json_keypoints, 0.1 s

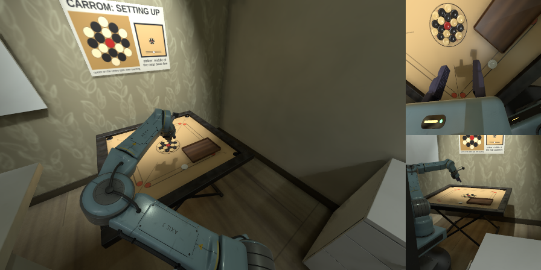R 648 83 704, 49 -25 -83, -45 -89 0, 47. Base. Camera 22 152 1127, 77 -30 -56, -36 -93 0
{"arm": {"points": [588.9, 113.0, 804.0, 662.9, 112.7, 703.9, 632.7, 53.2, 703.9]}, "base": [0.0, 0.0, 0.000]}

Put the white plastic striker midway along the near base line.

{"arm": {"points": [602.8, 117.7, 842.9, 677.9, 125.6, 743.8, 654.5, 63.1, 743.6]}, "base": [0.0, 0.1, 0.000]}
